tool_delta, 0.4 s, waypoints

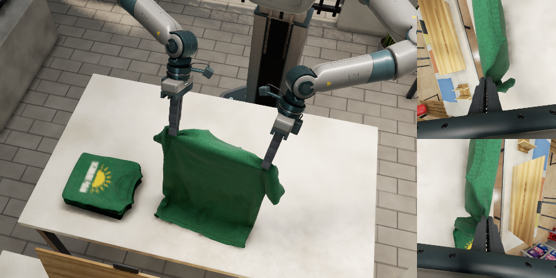R -99 1067 732, -11 85 -52, -33 -52 -79, 3. L 170 1070 620, -28 85 -44, 31 52 80, 3. Base. Camera 1405, 0 84 55, 100 0 0

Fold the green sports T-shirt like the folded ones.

R494397517501501495498 L500603517499501505498 B500500500
